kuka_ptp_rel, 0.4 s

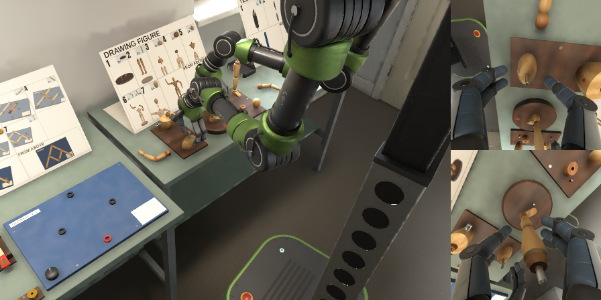R joints -13 7 87 12 -64 153, 538 -109 110, -8 -10 -99, -80 -58 13, 46, tips 0 -32 146, 12 31 147, -12 31 146. L joints -26 5 80 -13 -47 -159, 520 30 60, -1 0 -100, 98 -18 -1, 58, tips 0 38 145, 12 -37 147, -12 -37 147. Torso joints 740. Base. Camera -132 820 990, 39 -60 -70, -81 -59 6

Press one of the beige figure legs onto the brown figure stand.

R: PTP_REL {A1 2.67, A2 0.09, A3 1.82, A4 10.34, A5 -6.69, A6 -16.67}
L: GRIP(58.9)
